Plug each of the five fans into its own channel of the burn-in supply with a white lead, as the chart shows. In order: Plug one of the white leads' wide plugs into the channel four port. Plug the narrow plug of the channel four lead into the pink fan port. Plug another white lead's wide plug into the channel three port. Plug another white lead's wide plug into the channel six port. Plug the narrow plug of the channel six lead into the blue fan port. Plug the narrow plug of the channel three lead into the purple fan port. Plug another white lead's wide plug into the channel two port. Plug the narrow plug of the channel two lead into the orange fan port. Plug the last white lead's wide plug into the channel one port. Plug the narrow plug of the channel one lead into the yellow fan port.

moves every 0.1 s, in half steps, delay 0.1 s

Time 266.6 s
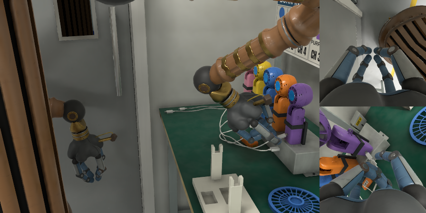C523 R585626480575566499434575501000t500534615i523500679m499492639r478500679e590515422 L432683519513599509582494443015t500518679i518500678m500482679r483500678e328575493

R498504500499502490500t500500505
R500502498t500500506
hold
Rt500500507
hold
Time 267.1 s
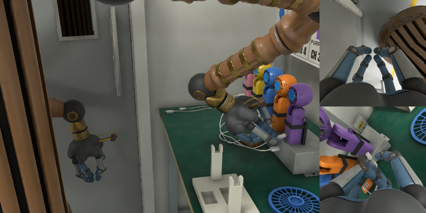C523 R585627480580561497439580501000t500534614i523500679m499491639r478500679e588519427 L432683519513599509582494443015t500518679i518500678m500482679r483500678e328575493

Ri494500500r506500500
Rt500500505
Rt500499504i494500500r506500500
Ri494500499r506500499
Rt500500505i494500499r506500499
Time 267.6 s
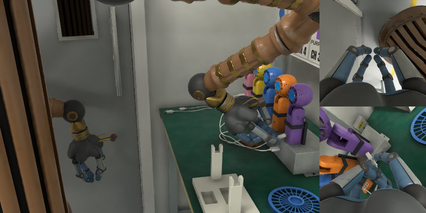C523 R585627480580561497439580501000t500534614i518500679m499492639r483500679e588519427 L432683519513599509582494443015t500518679i518500678m500482679r483500678e328575493

Rt500500506i494500499r506500499
Ri494500499r505500499
Rt500500507i496500500r503500500
Ri496500500
Ri494500499r501500500
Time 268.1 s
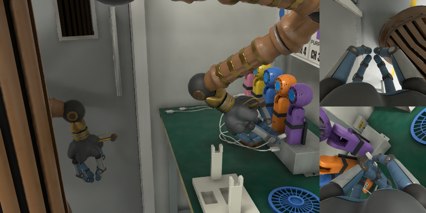C523 R585627480580561497439580501000t500534614i511500679m499491639r489500679e588519427 L432683519513599509582494443015t500518679i518500678m500482679r483500678e328575493

Rt500500505
Rt500499504i494500498r503500499
Ri496500498r505499498
Rt500500505i497499497r508499497
Rt500500506i501499499r510498496
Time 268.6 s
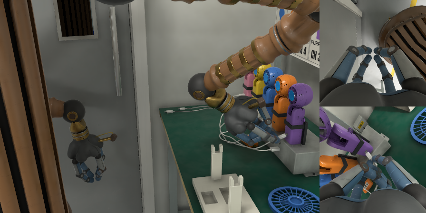C523 R585627480580561497439580501000t500534614i509500679m499491639r487501680e588519427 L432683519513599509582494443015t500518679i518500678m500482679r483500678e328575493

R502500498i504498500r510498495
Rt500500507i502498499r510497494
R502498498i499498499r506497496
Ri495498498r502498498
hold
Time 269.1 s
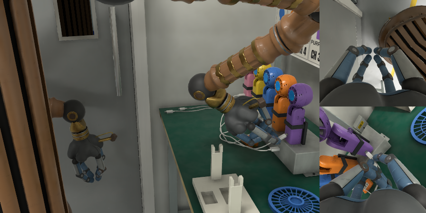C523 R585627480579561497439580501000t500534615i514500680m499492639r494499677e588519427 L432683519513599509582494443015t500518679i518500678m500482679r483500678e328575493

Rt500499504i506500501m500499500r494500501
Ri506500501r494500501
Rt500500505r494500501
Ri505500500m500499498r494500500
Rt500500506i500500498m500499498r494499500
